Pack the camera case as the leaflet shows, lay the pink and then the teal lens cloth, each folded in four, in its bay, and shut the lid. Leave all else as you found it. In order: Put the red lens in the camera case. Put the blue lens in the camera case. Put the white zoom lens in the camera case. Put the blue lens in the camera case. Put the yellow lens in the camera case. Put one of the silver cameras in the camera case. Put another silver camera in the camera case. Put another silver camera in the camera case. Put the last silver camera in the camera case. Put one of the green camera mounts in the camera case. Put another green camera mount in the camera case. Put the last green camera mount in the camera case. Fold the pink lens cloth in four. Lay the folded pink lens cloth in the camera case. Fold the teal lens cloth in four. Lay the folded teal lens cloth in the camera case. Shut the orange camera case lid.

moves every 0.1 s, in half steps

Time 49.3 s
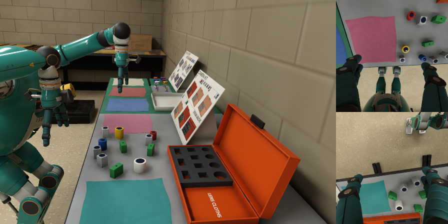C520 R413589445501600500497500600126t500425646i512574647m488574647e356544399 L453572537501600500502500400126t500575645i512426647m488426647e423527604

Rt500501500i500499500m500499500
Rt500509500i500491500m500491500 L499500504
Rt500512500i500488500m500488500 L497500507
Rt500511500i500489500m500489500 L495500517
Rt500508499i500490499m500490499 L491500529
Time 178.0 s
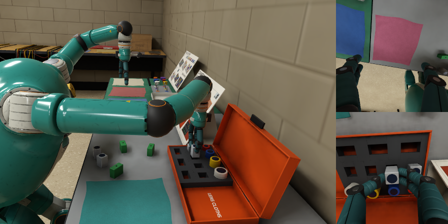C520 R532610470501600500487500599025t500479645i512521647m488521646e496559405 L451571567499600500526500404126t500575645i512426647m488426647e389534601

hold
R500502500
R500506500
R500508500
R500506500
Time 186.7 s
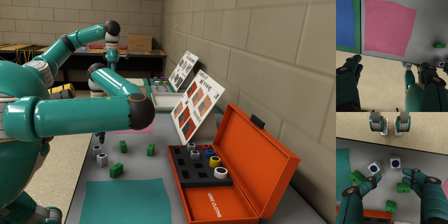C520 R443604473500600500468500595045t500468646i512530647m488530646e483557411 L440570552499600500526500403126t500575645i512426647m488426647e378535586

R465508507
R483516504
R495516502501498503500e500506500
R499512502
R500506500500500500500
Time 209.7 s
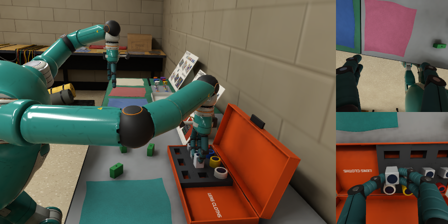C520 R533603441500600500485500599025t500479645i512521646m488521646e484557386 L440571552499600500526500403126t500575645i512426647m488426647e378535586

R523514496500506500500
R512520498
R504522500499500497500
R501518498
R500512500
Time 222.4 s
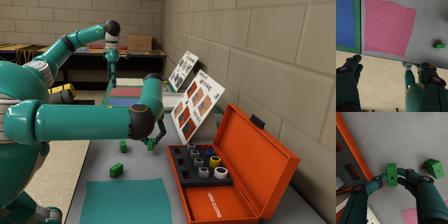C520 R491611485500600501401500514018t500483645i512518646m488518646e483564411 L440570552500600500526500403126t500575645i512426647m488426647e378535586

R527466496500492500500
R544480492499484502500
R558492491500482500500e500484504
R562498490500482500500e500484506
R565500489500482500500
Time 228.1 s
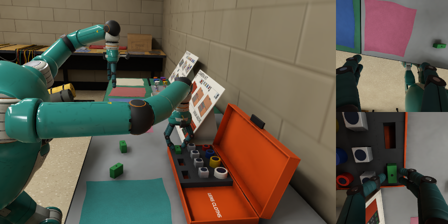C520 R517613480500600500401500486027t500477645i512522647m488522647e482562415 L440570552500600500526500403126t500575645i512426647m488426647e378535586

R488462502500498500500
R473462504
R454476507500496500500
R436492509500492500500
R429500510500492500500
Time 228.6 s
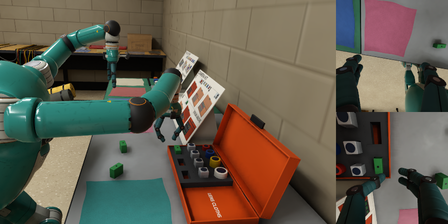C520 R505606482500600500402500482028t500477645i512522647m488522647e483560412 L440570552500600500526500403126t500575645i512426647m488426647e378535586

R427498510500492500500
R426500511500492500500e501502498
R426500511499494502500e499500502
R426500511499492502500e499500504
R427500510502492501500
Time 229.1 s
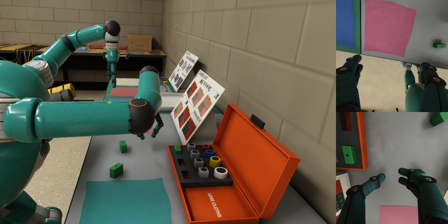C520 R486606485501600500403501475028t500477645i512522647m488522647e483561411 L440570552500600500526500403126t500575645i512426647m488426647e377534586

R427500510502492501500
R426500511499492502500
R430500513499492502500
R435500511500494500500
R448502507500496500500
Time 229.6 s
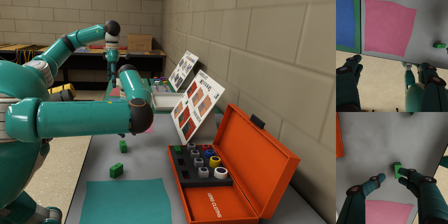C520 R465606488501600500405501468028t500477645i512522647m488522647e482562416 L440570552499600500526500403126t500575645i512426647m488426647e377534586

R464504505500496500500
R480508503
R493512501
hold
hold
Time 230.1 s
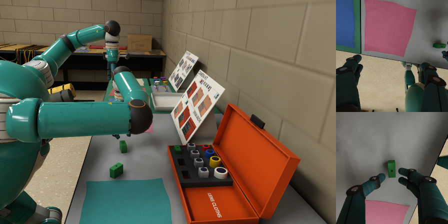C520 R461608489501600500406501467028t500477645i512522647m488522647e481563418 L440570552500600500526500403126t500575645i512426647m488426647e377534586

hold
R500504500t500497500i500504500m500504500
R500510500499500502500
R500516500t500497500i500503500
R502522501
R500524500500502500500
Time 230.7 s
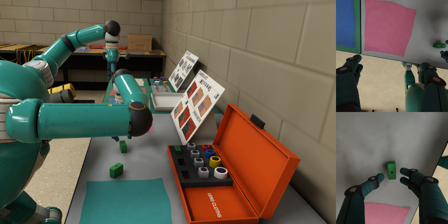C520 R462612489500600500406500467034t500474645i512525647m488525647e481565418 L440570552500600500526500403126t500575645i512426647m488426647e377534586

R500524500
R500524500
R500522500
R500518500
R500512500
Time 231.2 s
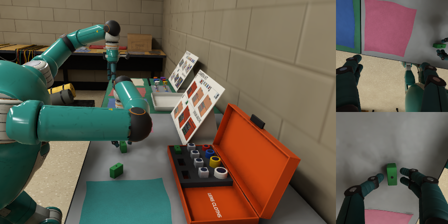C520 R462618489500600500405500468035t500473645i512525647m488526647e481569417 L440570552500600500526500403126t500575645i512426647m488426647e377534586

hold
hold
hold
Rt500505500i500495500m500495500
hold
Ri500495500m500495500
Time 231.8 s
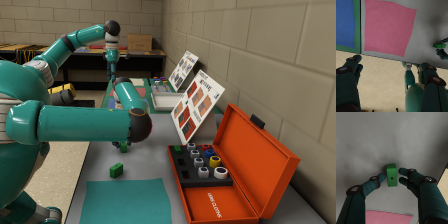C520 R462618489500600500405500468027t500477645i512522647m488522647e481569417 L440570552500600500526500403126t500575645i512426647m488426647e377534586

Rt500505500i500495500m500495500
Rt500504500i500495500m500495500
Rt500504500i500495500m500495500
Rt500505500i500495500m500495500
R500502500t500502499i500499499m500498499
Rt500505498i500497498m500496498
Rt500507497i500495498m500494498
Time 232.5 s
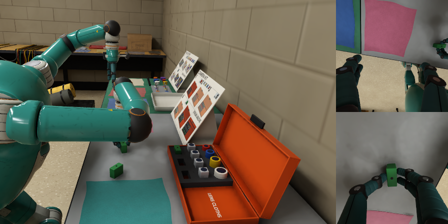C520 R462618489500600500405500468019t500481646i512517647m488517647e481569417 L440570552500600500526500403126t500575645i512426647m488426647e377534586

hold
Ri500494498m500494498
hold
Rt500507498
Ri500495499
R500498500
R500496500
R500494500
R500494500
R500494500
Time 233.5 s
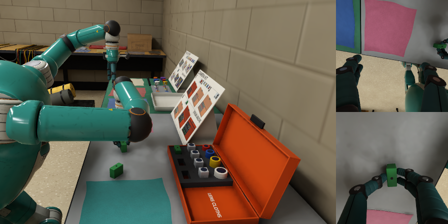C520 R461618489500600500405500468018t500482645i512517647m488517646e481569417 L440570552500600500526500403126t500575645i512426647m488426647e377534586

R500494500
R500494500
hold
hold
hold
R500496500
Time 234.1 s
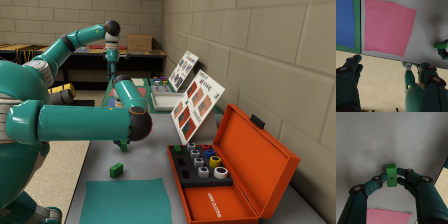C520 R461616489500600500405500468018t500482645i512517647m488517646e481568417 L440570552500600500526500403126t500575645i512426647m488426647e377534586

R500490500
R500478500
R502470501e501476503
R507464499
R516464493
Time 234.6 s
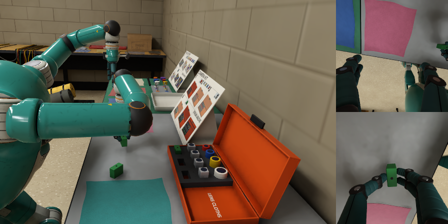C520 R462610489500600500405500468018t500482645i512517647m488517646e481564417 L440570552500600500526500403126t500575645i512426647m488426647e377534586

R535476484499504502500
R552490473499506502500
R560498468500506500500
R564498470500506500500
R564500470500506500500
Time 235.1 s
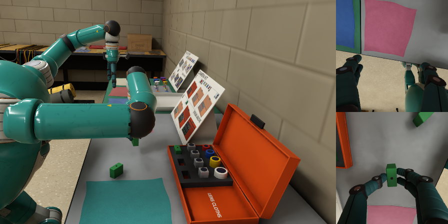C520 R476607482499600500404499472018t500482645i512517647m488517646e483562409 L440570552500600500526500403126t500575645i512426647m488426647e377534586

R565502468498506499500
R565500468499508497500
R564500470501506498500
R564500470500506500500
R565500468500506500500
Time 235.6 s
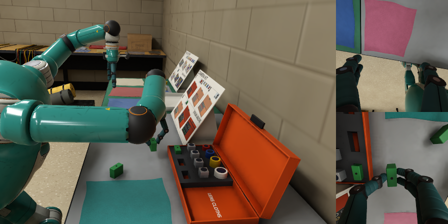C520 R494607473499600500402499478018t500482645i512517647m488517646e484562400 L440570552500600500526500403126t500575645i512426647m488426647e377534586

R565500468501506498500
R565500468501508498500
R562500469500506500500
R562500469500506500500e501488487
R559502472498506499500
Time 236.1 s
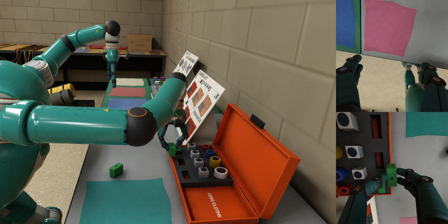C520 R512607464499600500401499484018t500482645i512517647m488517646e484561395 L440571552500600500526500403126t500575645i512426647m488426647e378535586

R548502476498504499500
R532508485501504498500
R516516491
R506516496
R503512499
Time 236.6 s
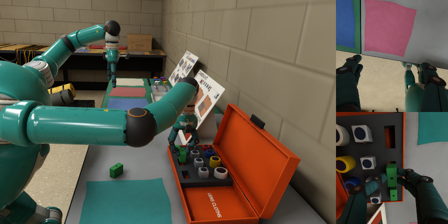C520 R519610460500600500401500487018t500482645i512517647m488517646e484561395 L440570552500600500526500403126t500575645i512426647m488426647e378535586

hold
hold
hold
R498502499
hold
R501502498
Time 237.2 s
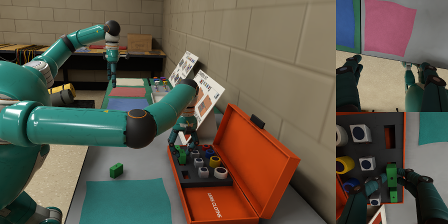C520 R519611460500600500401500487018t500482645i512517647m488517646e484562395 L440570552500600500526500403126t500575645i512426647m488426647e378535586

R501502498
R498504499
R498504499
R500506500
R500508500
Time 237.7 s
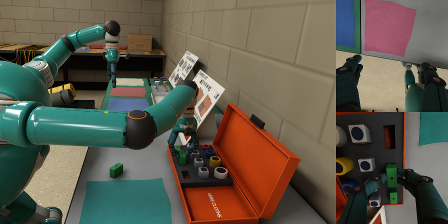C520 R519612459500600500401500487018t500482645i512517647m488517646e484563394 L440570552500600500526500403126t500575645i512426647m488426647e378535586

R500508500
R500508500
R500508500
R500508500
R500510500
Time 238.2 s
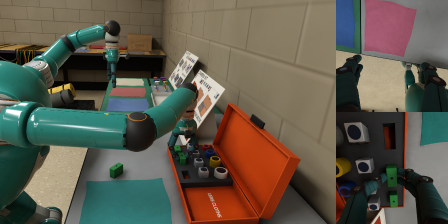C520 R519614460500600500401500487018t500482645i512517647m488517646e484564394 L440570552500600500526500403126t500575645i512426647m488426647e378535586

R500510500
R500508500
R500508500i500494498m500496499
R500510500
R500510500
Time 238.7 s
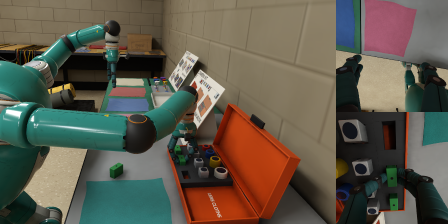C520 R519617459500600500401500487018t500482645i512517647m488517647e484565394 L440570552500600500526500403126t500575645i512426647m488426647e378535586

R499506502
R500500500
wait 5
Rt500506498i500496499
Rt500503499i500498499m500498499
Rt500499500i500501500m500501500
Rt500498500i500502500m500502500
Rt500497500i500503500m500503500
Rt500497500i500503500m500503500
Rm500503500
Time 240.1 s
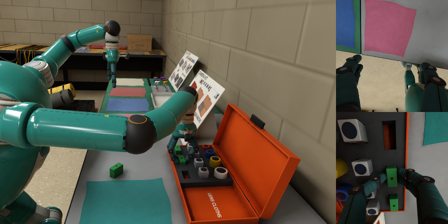C520 R519617459500600500401500487024t500478645i512520647m488520647e484565394 L440570552500600500526500403126t500575645i512426647m488426647e378535586

Rt500498500
Ri500501500
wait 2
R500494500
R500486500
R500472500
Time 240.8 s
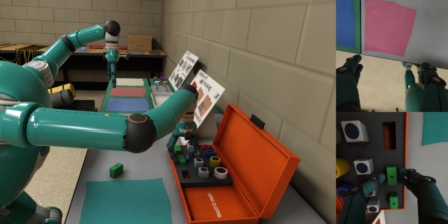C520 R519615460500600500401500487027t500477645i512521647m488522647e484565394 L440570552500600500526500403126t500575645i512426647m488426647e378535586

R498464499i500501500
R486460497499504502500
R471464493499510502500
R451478487500518500500
R434492482500524500500
